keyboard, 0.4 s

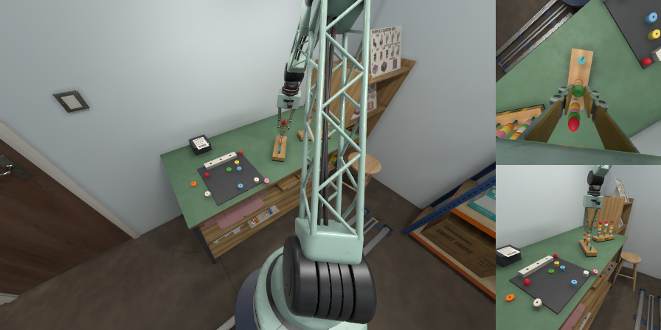R 228 613 907, 0 100 0, -98 0 22, 29. Camera 785, 0 72 69, 100 0 0

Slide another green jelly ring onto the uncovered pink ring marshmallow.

> f14 s1 z17
